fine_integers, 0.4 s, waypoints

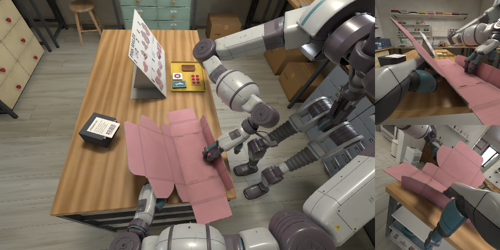R 480 19 837, 6 1 -100, 100 -2 6, 119, tips 22 -13 152, 30 129 154, 6 132 154. L 750 109 846, -58 -25 -78, -1 96 -29, 0, tips 44 -96 117, 40 -136 150, 8 -50 80. Base. Camera 774 295 1574, -21 -52 -83, -96 29 6
47980,1853,83711,22167,21669,788,11900,2150,-1343,15192,2959,12854,15394,571,13164,15375,75021,10919,84619,-1055,-25018,3811,0,4427,-9584,11670,4023,-13599,14951,768,-5005,8023,0,0,0

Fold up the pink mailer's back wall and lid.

47760,1848,83010,22183,21736,643,11900,2159,-1323,15215,2959,12987,15372,561,12869,15522,75041,10897,84551,-1058,-25011,3810,0,4495,-9618,11702,4054,-13592,14940,765,-4999,7977,9,11,-2
